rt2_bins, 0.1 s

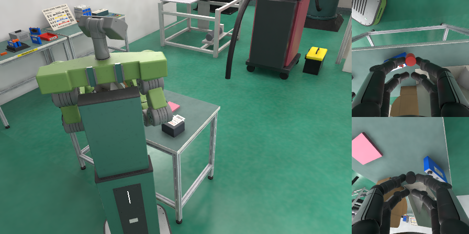R 522 -130 203, 48 0 -88, -23 96 -13, 17, tips 18 -15 147, 18 18 146, -18 9 144, -18 -9 144. L 596 141 199, 16 -20 -97, 80 60 1, 16, tips 18 16 147, 18 -16 146, -18 -9 144, -18 9 144. Base. Camera -1121 -45 1182, 80 -18 -58, -25 -97 -3

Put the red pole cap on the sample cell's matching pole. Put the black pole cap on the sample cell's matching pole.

0 128 128 128 128 128 128 251 128 128 128 128 128 128 128 128 128 128 128 128 133 108 123 138 132 110 251 128 128 128 128 128 128 128 128 128 128 128 128 128 128 128
